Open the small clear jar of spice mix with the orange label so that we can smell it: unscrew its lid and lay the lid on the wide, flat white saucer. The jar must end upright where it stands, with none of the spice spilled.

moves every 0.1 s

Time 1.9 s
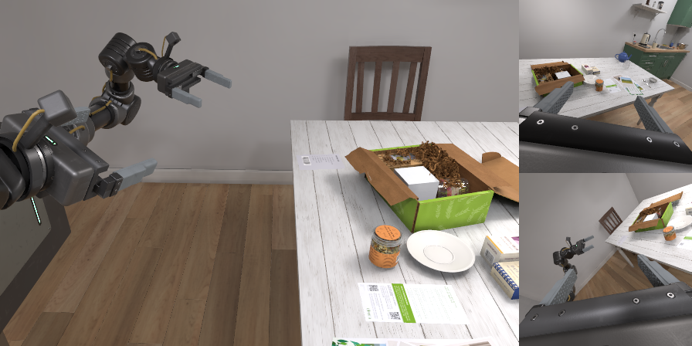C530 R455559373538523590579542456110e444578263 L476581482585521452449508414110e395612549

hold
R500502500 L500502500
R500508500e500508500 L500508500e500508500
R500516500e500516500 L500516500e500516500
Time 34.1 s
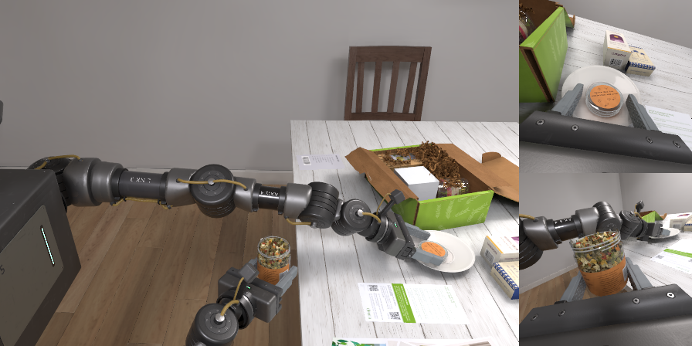C530 R511644407552509585585500447063e455671298 L602659436592539498498500400078e476626447

L495489500
L487479500
L478471498499501501500
L465466495499503503500e490454552
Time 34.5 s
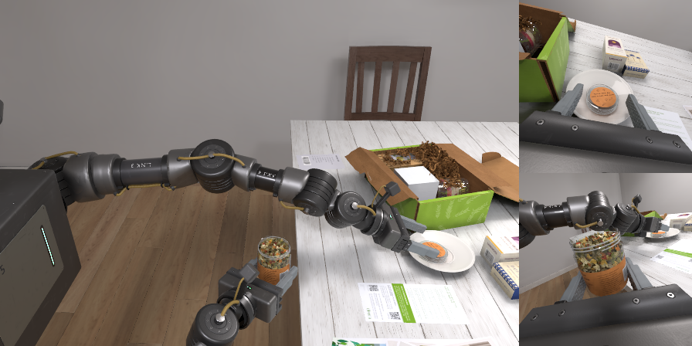C530 R511644407552509585585500448063e455671298 L597652436592539498498500400078e476613460

L453467490500505504516
L444472486501506505500
L440476483501507506500
L439480482500508507500
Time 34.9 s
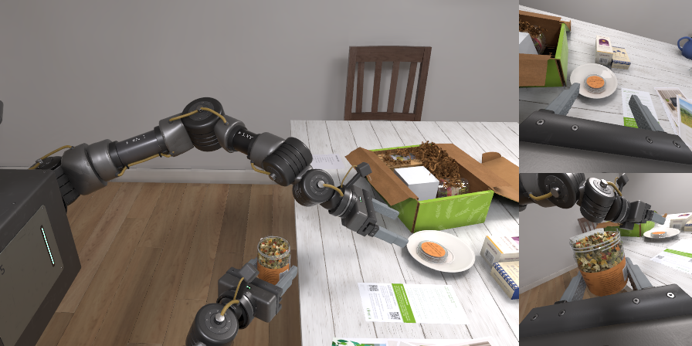C530 R511644407552509585585500448063e455671298 L576640431589545491490500400094e469597479

L439482483500508507500
L439482483501508507500e480470520
L438481483502508507500
L438481483502507507500
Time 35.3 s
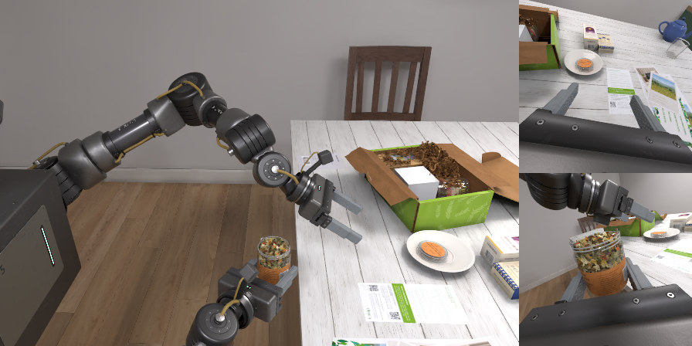C530 R511644407552509585585500448063e455671298 L551632424584552482479500402094e461585489

L437482483501507508500
L439482483501508508500e480472505
L439482483502508507500e479470503
L438481483503507507500e478470500
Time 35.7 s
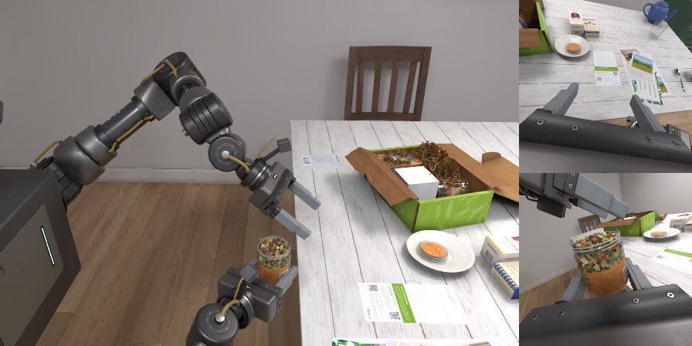C530 R511644407552509585585500448063e455671298 L525625417576559474468500405094e453574492

L438482483503507507500e479472498
L443492480502508507500e483477494
L452505477502508507500e492484489
L479523478502505505500
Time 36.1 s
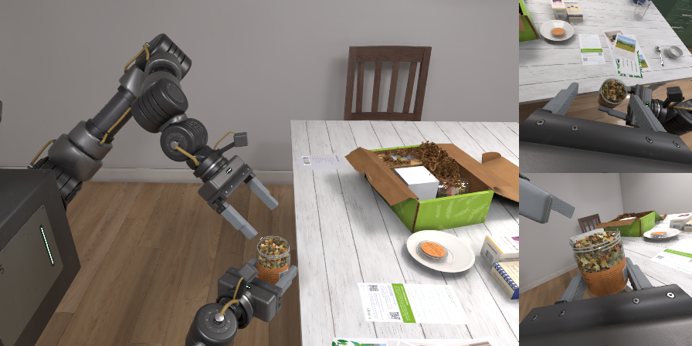C530 R511644407552509585585500448063e455671298 L502621410568566469459500409094e446564490

L508538480
L523540485
L523531489500500501494
L516518493
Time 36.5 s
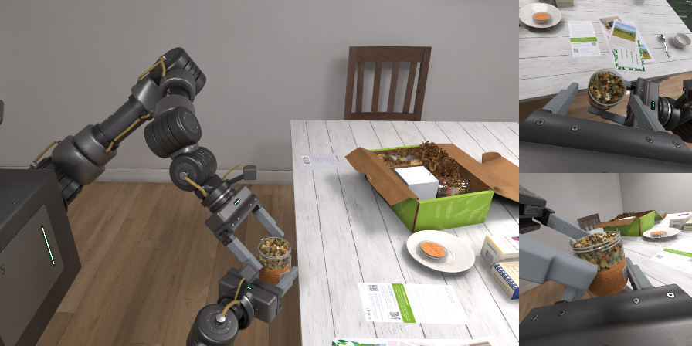C530 R511644407552509585585500447063e455671298 L507634404566568469457500410094e455572484

L510511494500500500486
L507507496
L504504498500500500460
L502502500500500500460
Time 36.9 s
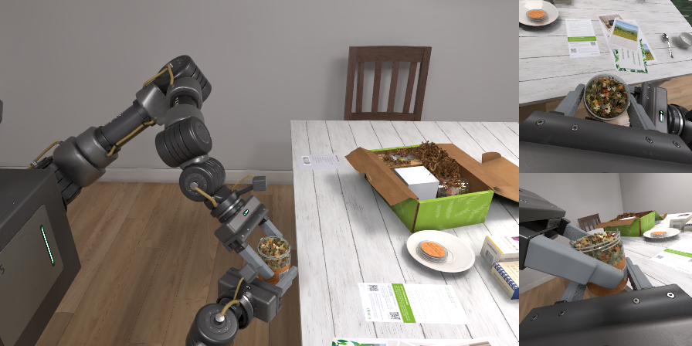C530 R511644407552509585585500447063e455671298 L511639401566568469457500410065e458575482

L500500500500500500460
L500500500500500500490
L500500499500501500490
L500500499500501500490
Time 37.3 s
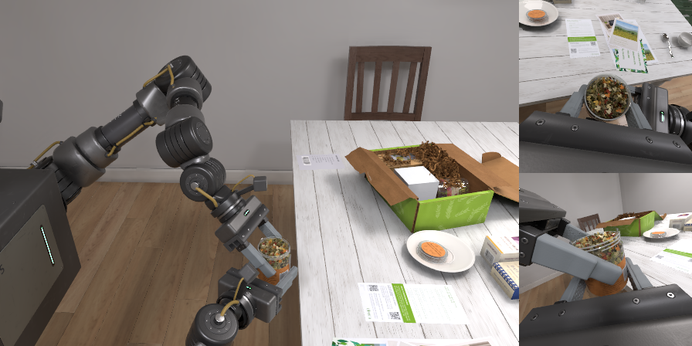C530 R511644407553509585585500447063e454671298 L511639401566568469457500410062e458575482

hold
hold
hold
hold
